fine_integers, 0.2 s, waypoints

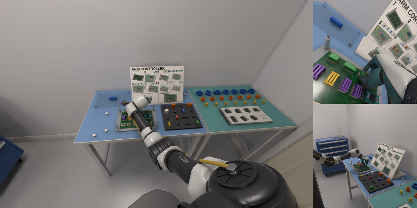R 653 -341 39, 5 -2 -100, 85 -52 6, 3, tips 15 34 124, 16 58 125, 7 45 63, -10 43 56, -22 42 51. Base. Head -36 40. Camera 89 -54 687, 58 -45 -68, -59 -81 3
65335,-34067,3948,27016,15164,604,270,1489,3362,12374,1584,5796,12510,659,4469,6303,-999,4308,5564,-2191,4178,5105,0,0,0,-6266,6966

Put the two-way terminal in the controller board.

65277,-34039,4179,27000,15140,641,0,2000,6259,11086,2079,3055,11161,650,4419,6369,-1013,4286,5554,-2134,4140,5106,-14,-2,-5,-6261,6965
